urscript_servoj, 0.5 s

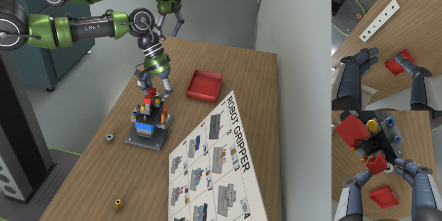R joints -35 20 71 -34 -71 -115, 550 47 113, -3 2 -100, -92 40 4, 36, tips 0 -27 146, 12 26 147, -12 25 147. L joints 6 2 107 -24 -77 -143, 515 315 196, 0 0 -100, 70 71 0, 36, tips 0 27 146, 12 -26 147, -12 -26 147. Torso joints 826. Base. Camera 770 -655 692, -19 72 -66, 96 28 3
servoj([-0.6182, 0.3413, 1.2311, -0.5866, -1.2468, -2.0147]) # right
rq_move(183) # right
set_thumb([0.000, -0.027, 0.146]) # right
set_index([0.012, 0.026, 0.147]) # right
set_middle([-0.012, 0.025, 0.147]) # right
servoj([0.1120, 0.0313, 1.8725, -0.4249, -1.3477, -2.4889]) # left
rq_move(182) # left
set_thumb([0.000, 0.027, 0.146]) # left
set_index([0.012, -0.026, 0.147]) # left
set_middle([-0.012, -0.026, 0.147]) # left
set_torso([0.826])
set_base([0.000, 0.000, 0.0000])

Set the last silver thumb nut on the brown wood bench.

servoj([-0.6182, 0.3407, 1.2322, -0.5865, -1.2472, -2.0149]) # right
rq_move(221) # right
set_thumb([0.000, -0.018, 0.146]) # right
set_index([0.012, 0.017, 0.147]) # right
set_middle([-0.012, 0.016, 0.147]) # right
rq_move(181) # left
set_thumb([0.000, 0.028, 0.146]) # left
set_middle([-0.012, -0.027, 0.147]) # left
set_base([0.000, 0.000, -0.0001])
